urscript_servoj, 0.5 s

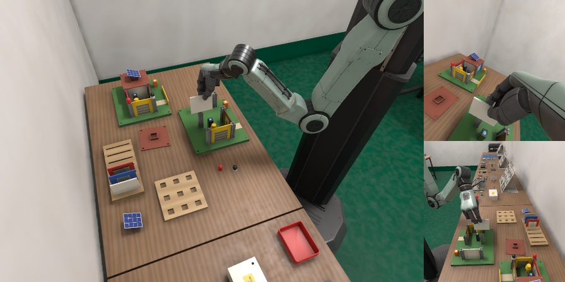R joints 54 7 129 -32 -104 55, 283 -437 1000, 18 -16 -97, -51 -86 4, 0, tips 20 47 148, 31 65 150, 8 64 150, -14 51 68. Torso joints 680. Base. Camera 914 95 1675, -52 -41 -75, -63 78 1
servoj([0.9390, 0.1238, 2.2449, -0.5564, -1.8157, 0.9514])
rq_move(255)
set_thumb([0.020, 0.047, 0.148])
set_index([0.031, 0.065, 0.150])
set_middle([0.008, 0.064, 0.150])
set_ring([-0.014, 0.051, 0.068])
set_torso([0.680])
set_base([0.000, 0.000, 0.0000])

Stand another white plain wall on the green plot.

servoj([1.0362, 0.0140, 2.3224, -0.5048, -1.7556, 0.8994])
set_thumb([0.021, 0.060, 0.143])
set_index([0.029, 0.058, 0.148])
set_middle([0.008, 0.057, 0.147])
set_base([0.000, 0.000, -0.0004])
